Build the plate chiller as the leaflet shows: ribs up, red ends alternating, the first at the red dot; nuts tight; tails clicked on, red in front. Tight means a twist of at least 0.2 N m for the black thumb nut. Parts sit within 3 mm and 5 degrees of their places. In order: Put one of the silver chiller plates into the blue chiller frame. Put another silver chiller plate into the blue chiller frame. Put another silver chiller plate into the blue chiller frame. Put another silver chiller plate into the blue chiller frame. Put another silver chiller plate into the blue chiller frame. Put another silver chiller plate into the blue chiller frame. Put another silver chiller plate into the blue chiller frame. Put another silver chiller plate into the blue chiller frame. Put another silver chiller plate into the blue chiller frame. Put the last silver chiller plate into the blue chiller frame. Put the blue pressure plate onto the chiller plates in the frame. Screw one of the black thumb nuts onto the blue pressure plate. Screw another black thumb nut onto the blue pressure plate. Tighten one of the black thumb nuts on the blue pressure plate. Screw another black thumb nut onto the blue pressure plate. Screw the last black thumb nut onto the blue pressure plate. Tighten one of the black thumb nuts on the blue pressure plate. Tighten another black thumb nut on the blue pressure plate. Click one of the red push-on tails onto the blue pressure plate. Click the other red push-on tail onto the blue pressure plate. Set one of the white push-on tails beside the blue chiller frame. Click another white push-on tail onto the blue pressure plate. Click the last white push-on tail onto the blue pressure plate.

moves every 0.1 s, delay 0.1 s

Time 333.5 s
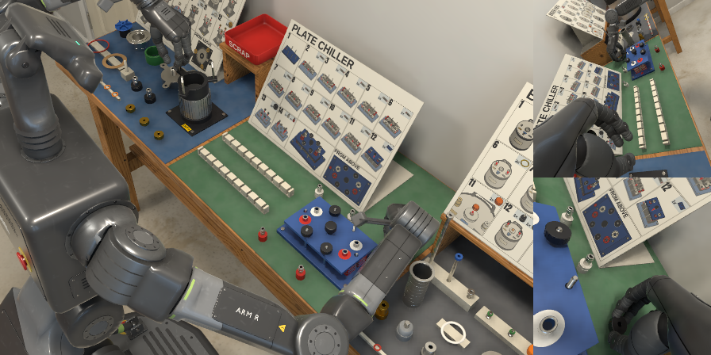C548 R569763447500600500515500599015t516531624i523560625m505562625r491541558l479541553e519722363 L446707531500600500413500549014t515468624i524439626m506439625r490460566l479461559e354685545

R483456500500482500500
R482456499500481500500
R482460500500480500500t500516495i499495498r500502499
R483467500500480500500
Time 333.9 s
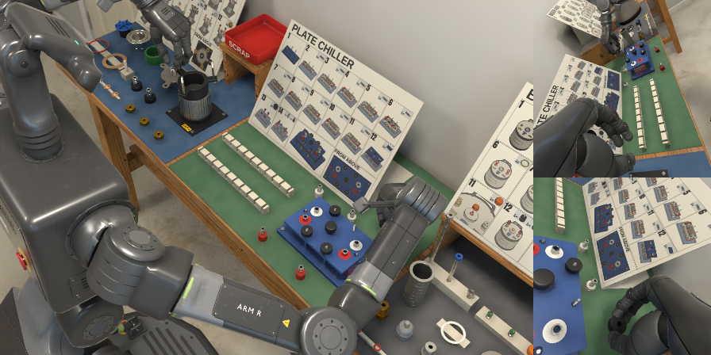C548 R563746447501600500490500600015t516531624i523560625m507562625r490541556l478542551e522715364 L446707531500600500413500549014t515468624i524439626m506439625r490460566l479461559e354685545

R483478500500480501500
R483488499499481501500
R482498500499481501500
R482506501500481500500
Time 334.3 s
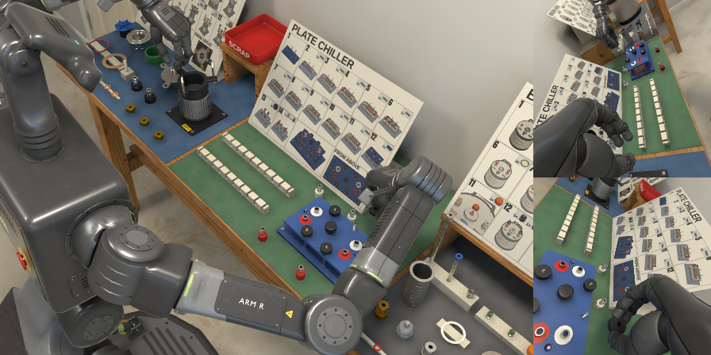C548 R556738447500600500463500593015t516531624i523560625m507562625r490543556l478542551e524713368 L446707531500600500413500549014t515468624i524439626m506439625r490460566l479461559e354685545

R483512500500481500500
R485516500500483500500
R488515500500487501500
R492512499500492500500t499516495m499490496
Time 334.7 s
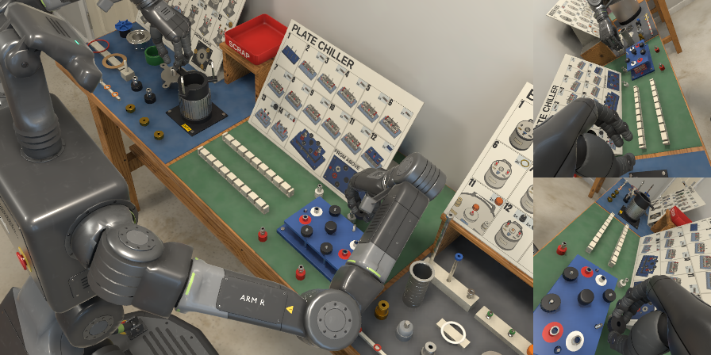C548 R549743447500600500440500580015t516531624i523560625m507562625r490543556l478542551e523715371 L446707531500600500413500549014t515468624i524439626m506439625r490460566l479461559e354685544

R495508499500496500500
R498505499500498500500
R499503499
hold
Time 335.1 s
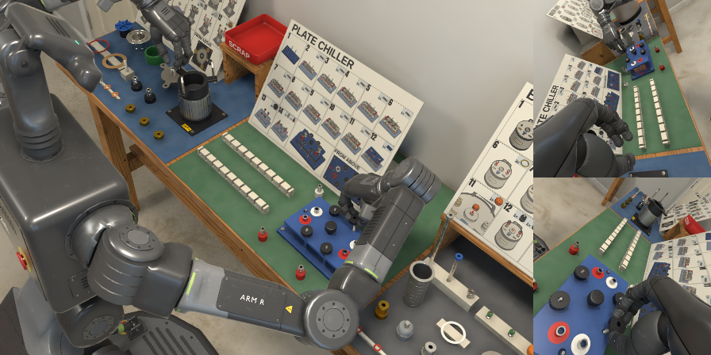C548 R548747447500600500436500576015t515531624i523560625m506562625r490543556l478542551e522717371 L446707531500600500413500549014t515468624i524439626m506439625r490460566l479461559e354685544

hold
hold
R501499499
R502499499501500500500
R502499499502500500500
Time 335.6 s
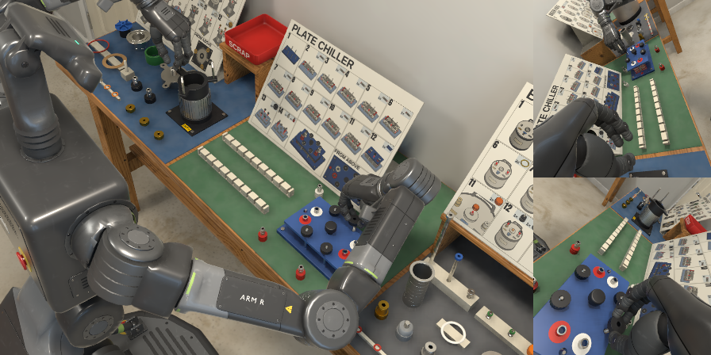C548 R548747447500600500436500577015t515531624i523560625m506562625r490543556l478542551e522717371 L446707531500600500413500549014t515468624i524439626m506439625r490460566l479461559e354685544

R501500499
R500502499
R500504499
R500505499
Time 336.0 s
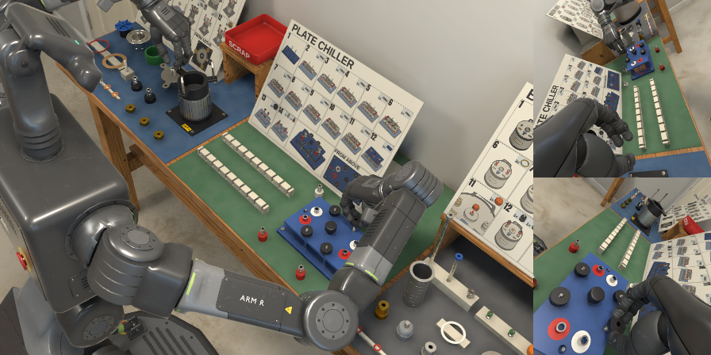C548 R549748447500600502436499577015t515531624i523560625m506562625r490543556l478542551e522717371 L446707531500600500413500549014t515468624i524439626m506439625r490460566l479461559e354685544

R500506498
R500499499
hold
R500499499
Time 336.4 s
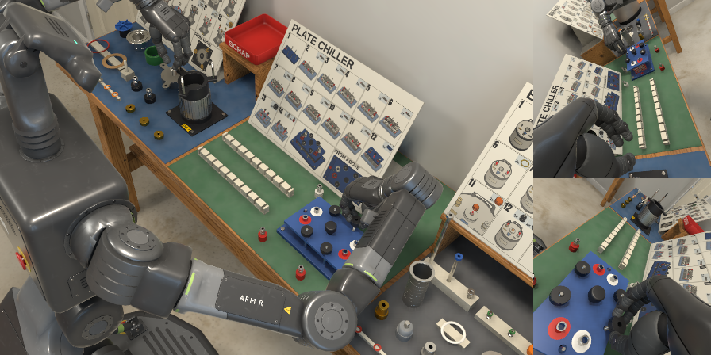C548 R549748447500600502436499577016t514531624i524561625m506562625r490543556l478542551e522717371 L446707531500600500413500549014t515468624i524439626m506439625r490460566l479461559e354685545

hold
hold
hold
R499499498501500501500
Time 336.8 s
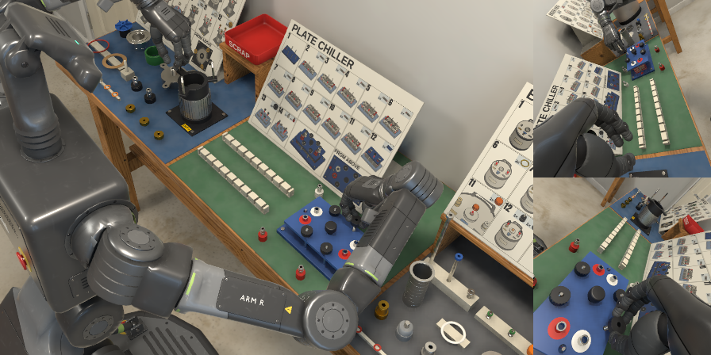C548 R549748447500600502436499576016t514531624i524562625m506562625r490543556l478542551e522717371 L446707531500600500413500549014t515468624i524439626m506439625r490460566l479461559e354685545

R499498497504500504500
R499498497506500505500
R500499499
R499500500
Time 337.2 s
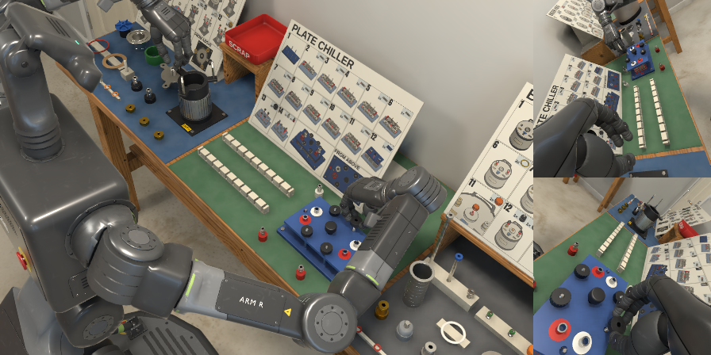C548 R548748447495600507436491576016t514531624i524563625m506562625r490543556l478542551e522718370 L446707531500600500413500549014t515468624i524439626m506439625r490460566l479461559e354685545

R498500501
R497499500
R497500498
R498500497
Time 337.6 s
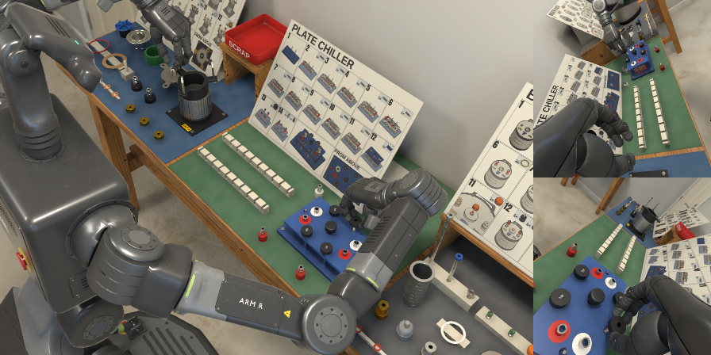C548 R548748447495600507436491576016t514531624i524563625m506562625r490543556l478542551e522719370 L446707531500600500413500549014t515468624i524439626m506439625r490460566l479461559e354685545

R500500496
R501500497
R503500499t501515495i499491497
R502500501
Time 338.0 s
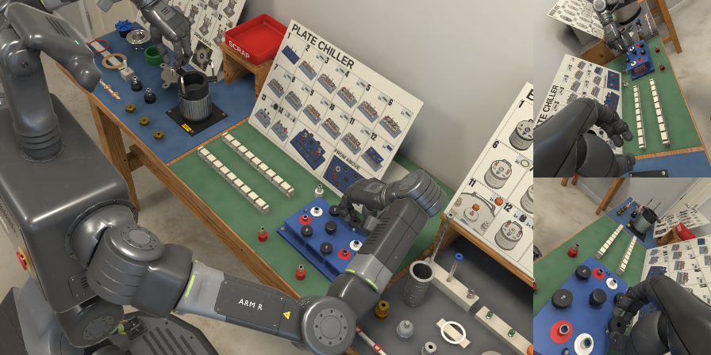C548 R548748446495600507436491576016t514531624i524563625m505562625r490543556l478542551e522719369 L446707531500600500413500549014t515468624i524439626m506439625r490460566l479461559e354685545

R500499502
R498499502
R496498501
R496499500
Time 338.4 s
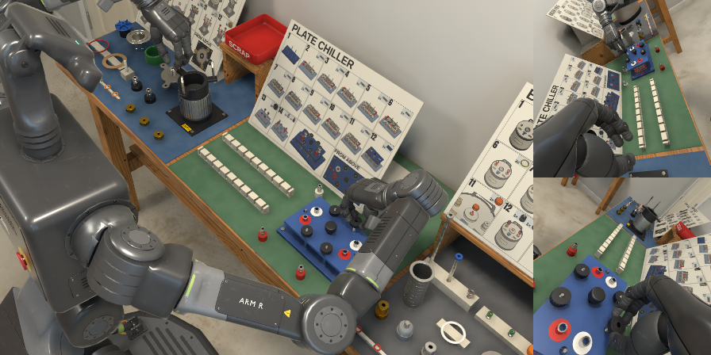C548 R548749447495600507436492576016t514530624i525562625m506561625r490543556l478542551e522719370 L446707531500600500413500549014t515468624i524439626m506439625r490460566l479461559e354685545

R497499498
R497500498t502517495i498493498m500492497
R499502499
R500504500
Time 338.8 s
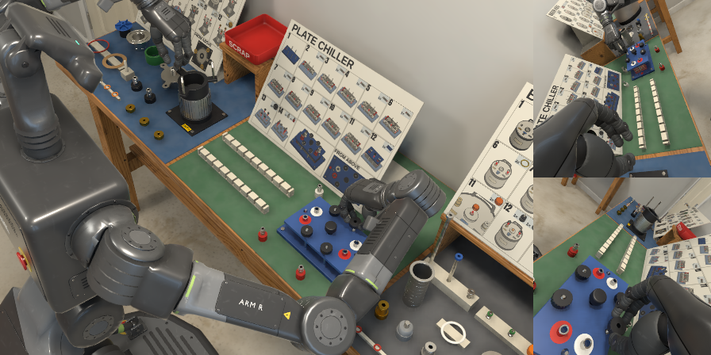C548 R548749447495600507436492576016t514530624i525561625m506561625r490543556l478542551e521719369 L446707531500600500413500549014t515468624i524439626m506439625r490460566l479461559e354685544

R500506500
R500505499
R499504499
R499503499
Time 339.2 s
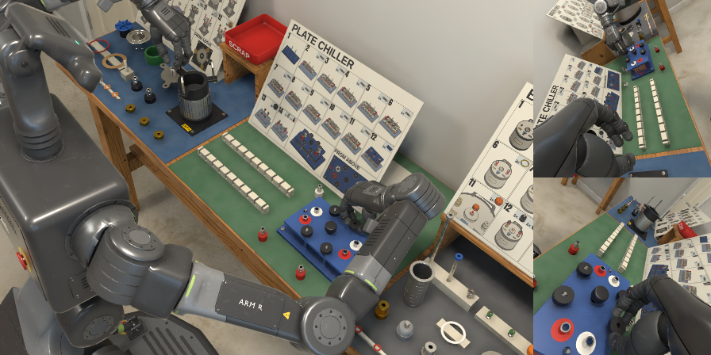C548 R548751447495600507436491576016t515530624i524562625m506561625r490543556l478542551e521720369 L446707531500600500413500549014t515468624i524439626m506439625r490460566l479461559e354685544

hold
hold
R498499499
hold
Rt502514496i498493498m500493497
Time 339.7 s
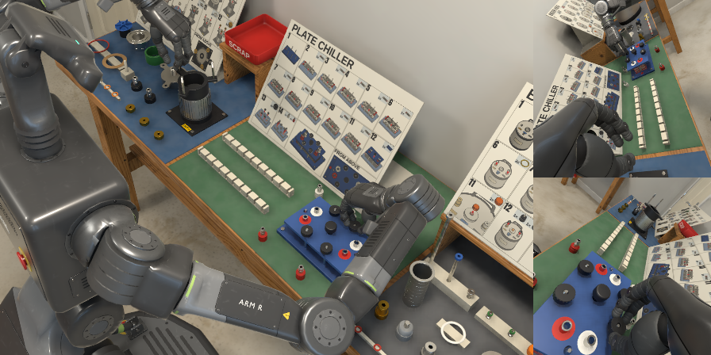C548 R548752447495600507436492576016t514530624i524562625m505561626r490543556l478542551e521720369 L446707531500600500413500549014t515468624i524439626m506439625r490460566l479461559e354685545

R498499500498500499500t501506499i499497500m500497499
R498500501496500498500t500499500i500501500m500501500
R498500501495499497500t500499500m500501500
R498501501495499497500t500499500i500502500m500502500
R496500498t500499500i500503500m500502500
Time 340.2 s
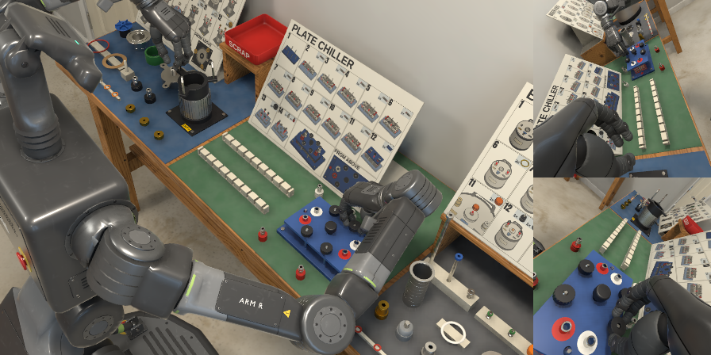C548 R548752447499600502435498576020t514528624i524563625m505563626r490543556l478542551e521719371 L446707531500600500413500549014t515468624i524439626m506439625r490460566l479461559e354685544

R493500495t500497500i500504500m500504500
R495499490
R501499487t501498499
R514498498t501500500i500502500m500502500r500498504l500499503
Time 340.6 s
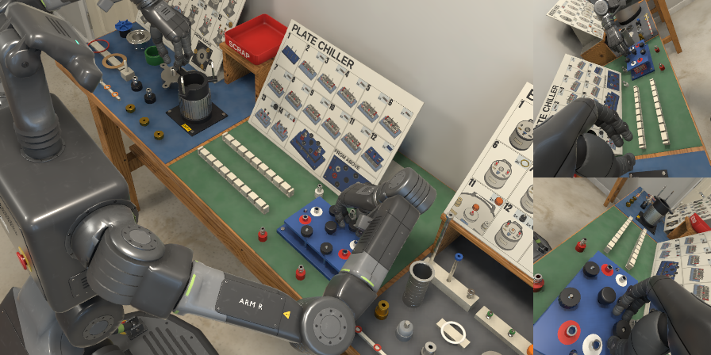C548 R546753445499600500435500576027t514525624i524567625m505567626r490543556l478542551e521719368 L446707531500600500413500549014t515468624i524439626m506439625r490460566l479461559e354685544

R525499514i500501500m500500499
R517499523m500496498r500499502
R498499522r500500501
R480500505r500500501l501500501
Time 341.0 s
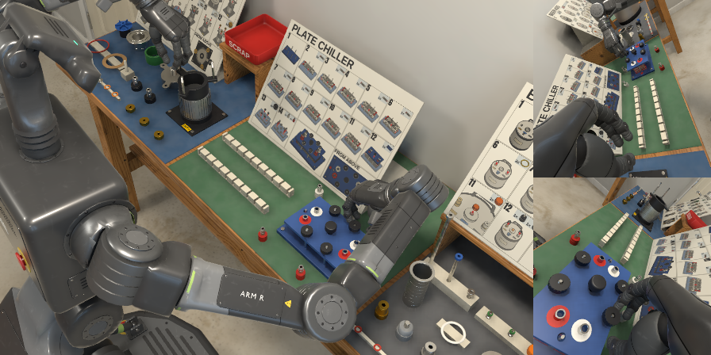C548 R552752450499600500435499576029t515525624i525569625m505569625r490541559l478541554e522718377 L446707531500600500413500549014t515468624i524439626m506439625r490460566l479461559e354685545

R472499485r500499503l501499503
R484498474m501500500r500498503l501499504e496503468
R501499475t508505500r500499503l500499503
R520499493t505505499r500500502
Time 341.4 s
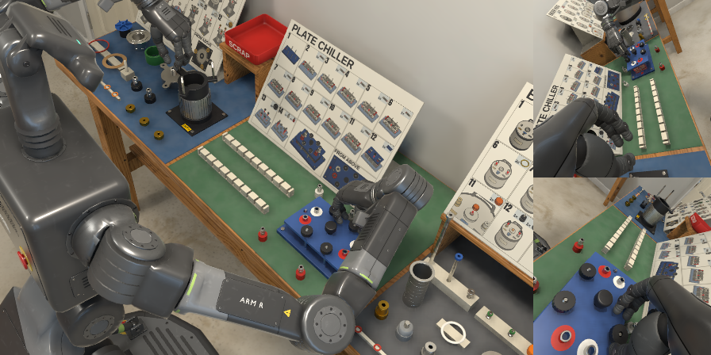C548 R545752445500600500435500576030t513523625i524568625m506568625r490540562l479540557e521719367 L446707531500600500413500549014t515468624i524439626m506439625r490460566l479461559e354685544

R529501514t501502500r500500502l500500501
R517501524m499494499r500500502
R497499523t499500500i498495499
R478499506
